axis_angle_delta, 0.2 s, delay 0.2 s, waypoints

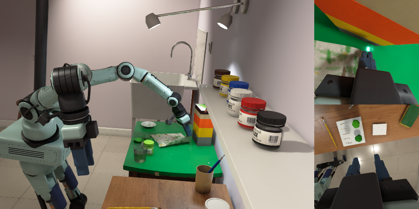R 303 -637 285, 18 0 -98, 0 -100 0, 39. L 648 250 33, 45 9 -89, 37 -92 9, 2. Camera 490 -1308 668, -2 96 -29, 100 4 6

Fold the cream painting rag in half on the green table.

right position: 0.1 0.1 -0.1
left position: -2.3 6.9 3.0; rotation: -0.73 -0.33 -0.59 17.4; gripper: 0.0
